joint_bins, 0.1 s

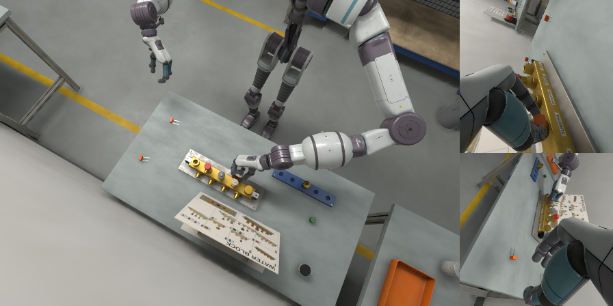R joints -2 64 13 123 86 -61 -68, 524 -398 204, 49 -9 -86, 18 98 0, 48, tips 22 24 153, 30 92 155, 6 92 154. L joints 70 57 -84 106 63 -24 -36, 697 174 88, 57 2 -82, -16 98 -9, 7, tips 22 -38 153, 24 -76 154, 9 -56 79. Torso joints 561. Camera 925 260 1219, -26 -15 -95, -56 83 2

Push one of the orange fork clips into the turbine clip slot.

129 128 127 128 128 128 128 102 128 128 128 128 128 128 128 128 128 129 127 127 126 130 128 126 0 128 128 128 128 128 128 128 128 128 128
